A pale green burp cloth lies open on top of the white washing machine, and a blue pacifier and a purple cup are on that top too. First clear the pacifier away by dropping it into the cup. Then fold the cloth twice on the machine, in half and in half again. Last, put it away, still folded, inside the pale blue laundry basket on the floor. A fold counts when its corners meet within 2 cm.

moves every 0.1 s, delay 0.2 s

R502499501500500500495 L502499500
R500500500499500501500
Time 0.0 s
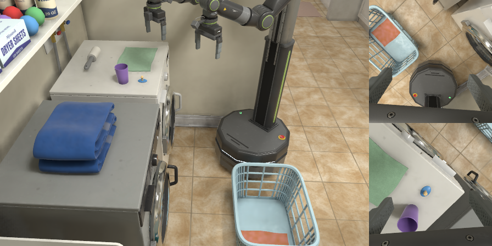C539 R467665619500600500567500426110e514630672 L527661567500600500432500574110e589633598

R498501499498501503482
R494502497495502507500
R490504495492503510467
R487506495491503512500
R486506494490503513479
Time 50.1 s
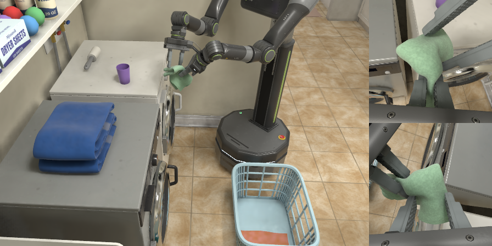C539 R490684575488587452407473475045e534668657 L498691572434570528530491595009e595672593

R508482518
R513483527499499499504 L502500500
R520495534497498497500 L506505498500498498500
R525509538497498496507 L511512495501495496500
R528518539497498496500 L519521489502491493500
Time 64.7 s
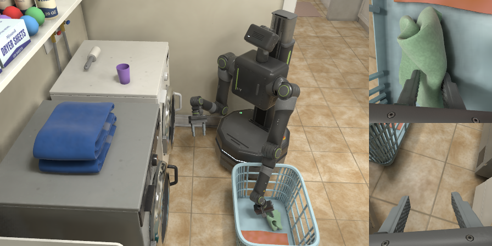C539 R525838628508579439406486469060e565837702 L637930542550587498413550503034e628823581

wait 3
L500498500
hold
hold
L494494498
L488490495500500500507
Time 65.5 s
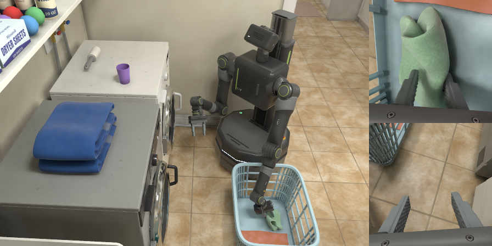C539 R525838628508579439406486469060e565837702 L636930542550587498413550503034e629823581

L483485494
L481480493499499500540
L488476496499499500540
L497473499
L502472501
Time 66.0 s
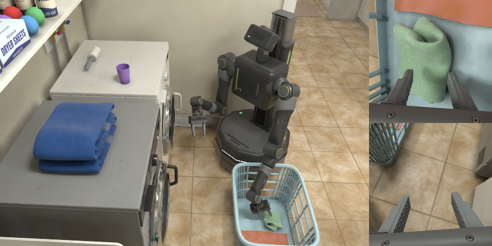C539 R525838628508579439406486469060e565837702 L628921538550587498413550502064e633826585

L501468500500500500505
L501458500
L501449500499500500500
L501446500494500501500
L501448500490500502500
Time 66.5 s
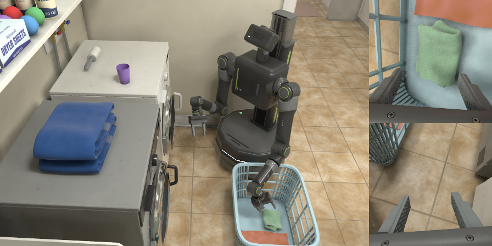C539 R525838628508579439406486469060e565837702 L628900539549587497413549502080e648831592

L502453500486500502500
L502458500483499503500
L501461501482499503500
L500464500481500503500
L501465500481500503500
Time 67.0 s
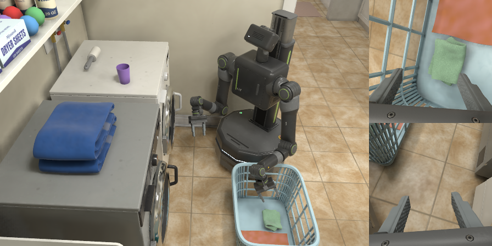C539 R525838628508579439406486469060e564837702 L629875539544586474410543489080e659834601

L501465500481500503500
L500466499481500504500
L500467499482500504500
L501468500482500503500
L500470500483500503500
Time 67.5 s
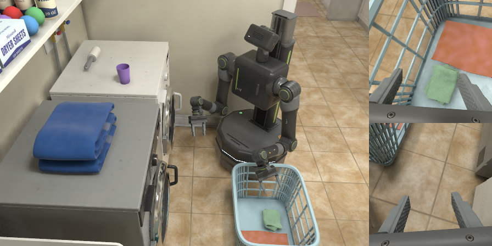C539 R525838628508579439406486469060e564837702 L629857539539575446408530476080e662836613

L500478500487500502500
L501486500492500501500
L501493500496500501500
hold
hold
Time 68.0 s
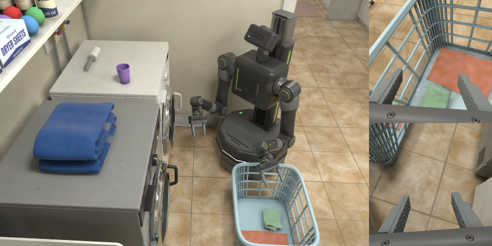C539 R525838628508579439406486469060e564837702 L629847539536564432407521471080e661837620

hold
hold
L499500500
L499501500
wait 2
L499505500501498502500
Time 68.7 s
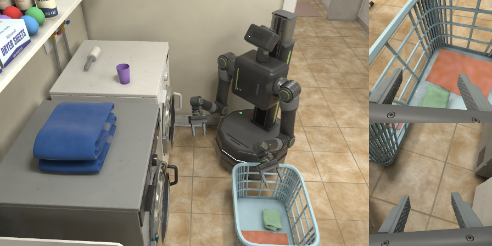C539 R525838628508579439406486469060e564837702 L629847538536563432407521471080e661837620

L498512499502497505500
L498522497504495509500
L497531497505493513500
L496534497506492514500
L497533497507492514500
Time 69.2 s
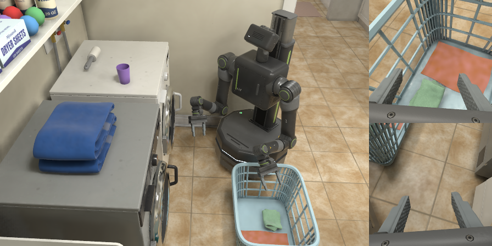C539 R525838628508579439406486469060e564837702 L627857537532571438407511464080e664836616

L499531498507491514500
L500530500507490514500
L502528501507489513500
L504525501507488511500
L505523502507487510500
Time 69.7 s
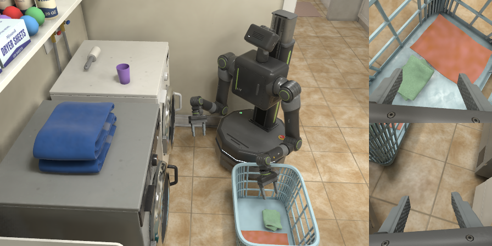C539 R525838628508579439406486469060e564837702 L627874536522585453415493447080e670834609

L506521503507486510500
L507519503507486510500
L507517503506486509500
L508515503506486508500
L508514503506485508497
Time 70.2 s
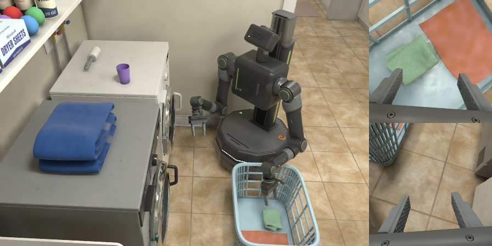C539 R525838628508579439406486469060e564837702 L630886538516594469434487426080e675831604

L508513503506485507500
L508511502506485507500
L508510502506484507495
L509509502506484506496
L509508503506484505500
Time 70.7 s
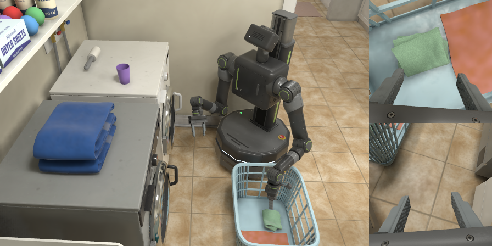C539 R525838628508579439406486469060e564837702 L635894539510598484461489409075e680828599

L509508502506484505500
L508508502506484505500
L508507502505485505497
L506504501504489504500
L504502501503493503500
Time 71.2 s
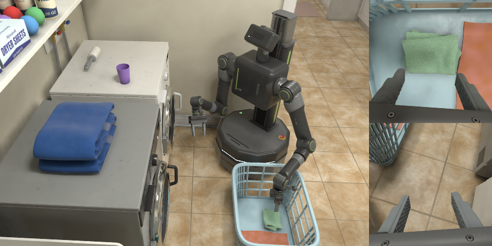C539 R525838628508579439406486469060e564837702 L640899540503600497491498400070e684825595

L501501500
L501500501500499500500
hold
hold
L499500500
R500504500e500505500 L499504500e499505500
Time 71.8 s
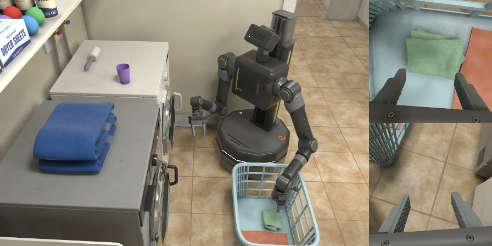C539 R525838628508579439406486469060e564837702 L641900540500600500498500400070e685824595

R500511500e500511500 L500510500e500512500
R500515501e499515500 L500513500e500515500
R500511501e499512500 L500510500e500512500
L500504500
hold
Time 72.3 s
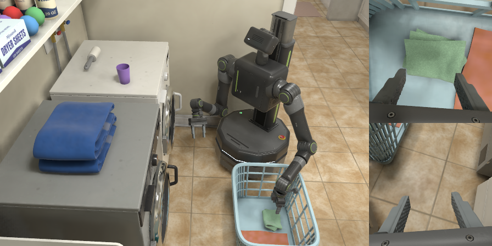C539 R525843628508579439406486469060e564842702 L641905540500600500498500400070e685829594

hold
hold
hold
L500500499500503500500
L501501497499507500500
L502503494499512499500
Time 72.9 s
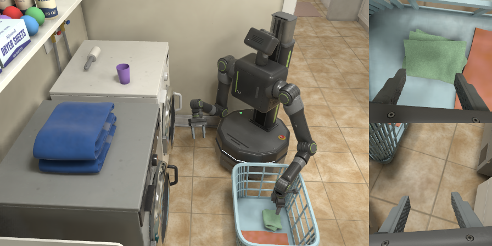C539 R525843628508579439406486469060e564842702 L641905540500600500497500400070e684829594

L503505492499515499497
L502506491499517499500
L503507490499518499500
L503506490499519499500
L503506491498519499500
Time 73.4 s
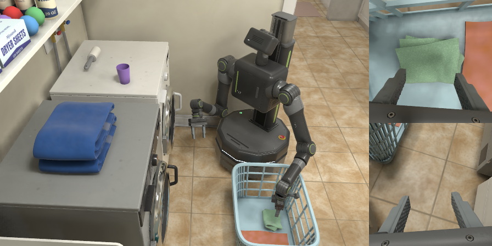C539 R525843628508579439406486469060e564842702 L642908536502600499471499404070e682830592

L502506491498518498500
L502506490499518498500
L502506490499519499500
L503506491499518499500
L503505490498518499497
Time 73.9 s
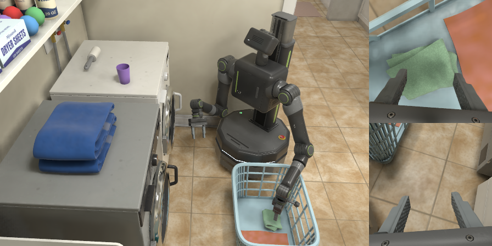C539 R525843628508579439406486469060e564842702 L643912531503600496439499421067e678830589

L502505490498518499500
L503506491499518499500
L502507491499518499500
L502507490499518499500
L502508491499518498500
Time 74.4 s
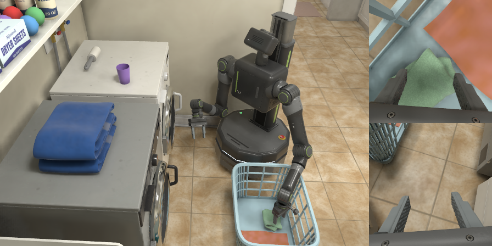C539 R525843628508579439406486469060e564842702 L645916526503600493415499447064e675829586

L503512491498517498500
L502516493498515499500
L501517496499509500500
L500515498
L500509500
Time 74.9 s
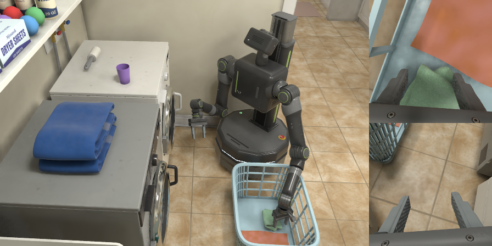C539 R525843628508579439406486469060e564842702 L646924521502599490403500475064e668829583

hold
hold
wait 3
L500498499
hold
hold
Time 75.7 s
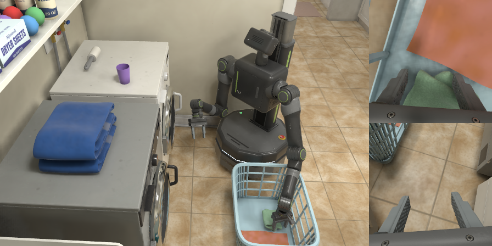C539 R525843628508579439406486469060e565842702 L646927521502599490403500476064e665829582

hold
L501502501
L501506501
L500510501
L500511501
L500510501
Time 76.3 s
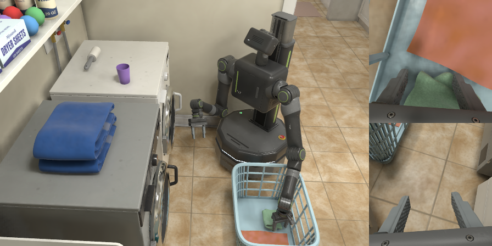C539 R525843628508579439406486469060e565842702 L646929521502599490403500476064e662829580

L500508501
hold
hold
L501501502
hold
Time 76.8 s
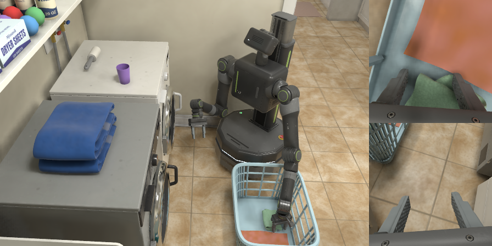C539 R525843628508579439406486469060e565842702 L646933521502599490403499476064e658828578

L500501502500500499491
hold
L499501501501500499483
L498501501
L497501501500500500475
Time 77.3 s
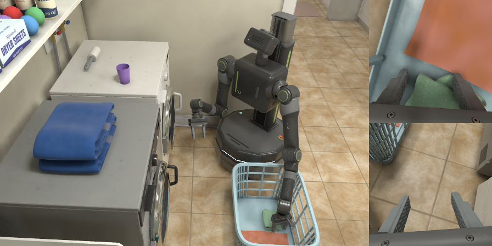C539 R525843628508579439406486469060e565842702 L646933521502599490403499476064e657828578

L498501502
L498501502500500499490
L497501501
L497501501501500499492
L496501501
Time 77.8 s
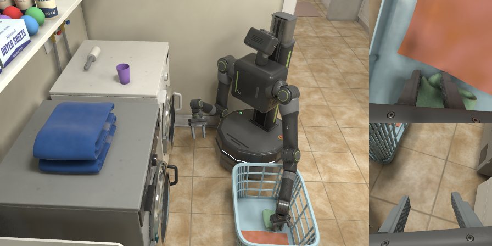C539 R525843628508579439406486469060e565842702 L644933520502599489403499476029e656828577

L497501501500500499492
L495501500
L496501501
L495501501
L495501501
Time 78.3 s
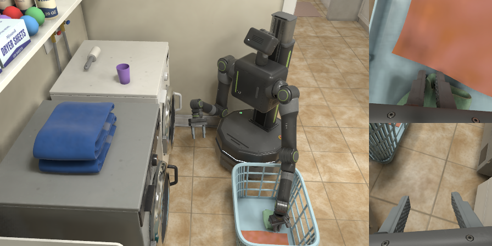C539 R525843628508579439406486469060e565842702 L642933519502599490403500476013e652827576

hold
hold
hold
L499497502
L499493503
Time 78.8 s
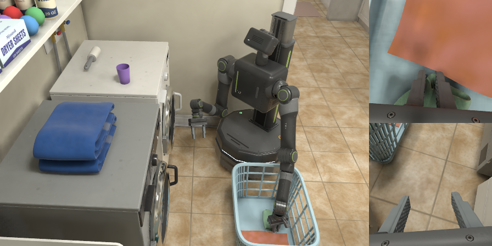C539 R525843629508579439406486469060e565842702 L641933519503599490403500476013e651827575

L500492503
L500491503
hold
L501497501
hold
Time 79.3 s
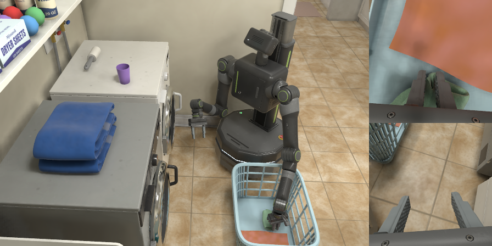C539 R525843628508579439406486469060e564842702 L640930520502599490403500476013e658829580

L500499500500500500493
L500499500500500500493
L500498500500500500493
L500498501
hold
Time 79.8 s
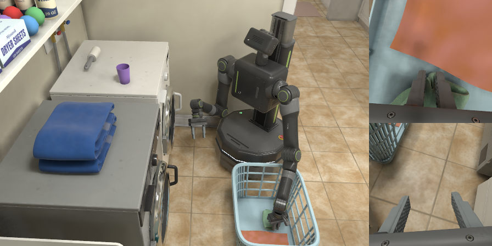C539 R525843628508579439406486469060e565842702 L640930520502599490403500476008e658829579

hold
L500499500
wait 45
L497495500500504500500
L493490501500508500500
L490489501499512500500
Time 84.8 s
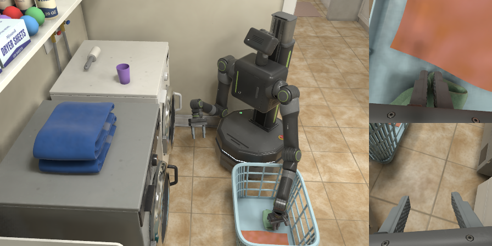C539 R525843628508579439406486469060e565842702 L640930521502599490403500477008e658830580

L488491501500515500500
L487494501500516500500
L487497501500516500500
L488500502500517500500
L489502502500516500500
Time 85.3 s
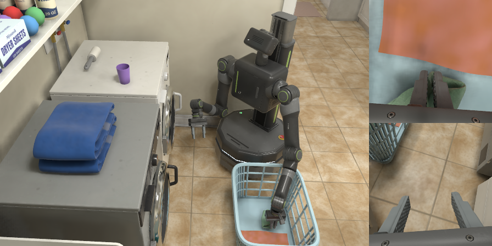C539 R525843628508579439406486469060e565842702 L634926521500599490400500502008e659830582

L493506501500511500500
L498507500500506501500
L500504500
hold
L500499501
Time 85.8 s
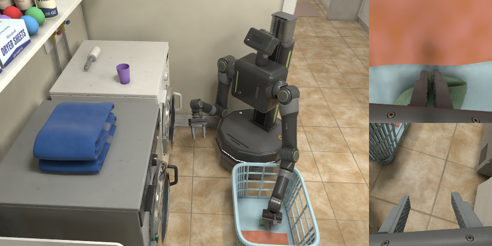C539 R525843628508579439406486469060e565842702 L630929521497599490403499523008e655830580

hold
L500499500500500499526
hold
L500499500
hold
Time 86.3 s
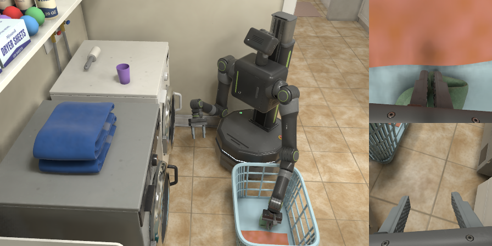C539 R525843628508579439406486469060e565842702 L630929521498600490403500523008e654830580

hold
hold
hold
hold
L500498500499500500503
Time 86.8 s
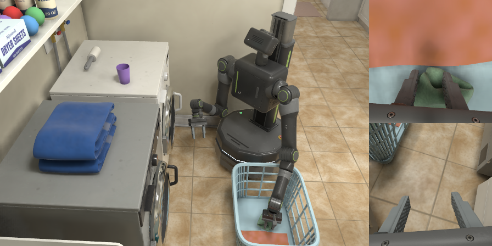C539 R525843628508579439406486469060e565842702 L630929521498600490403500523034e654830580

L500493500
L500486500500500501507
L501479499501500500500
L502474502502500500512
L504470512505500499500
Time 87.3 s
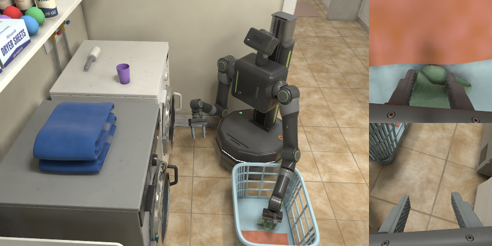C539 R525843628508579439406486469060e565842702 L631924521498600490403500523044e660831582

L508467523509500498513
L510466530511501497500
L511467533512501497511
L511469533513501497500
L510471531512501497504
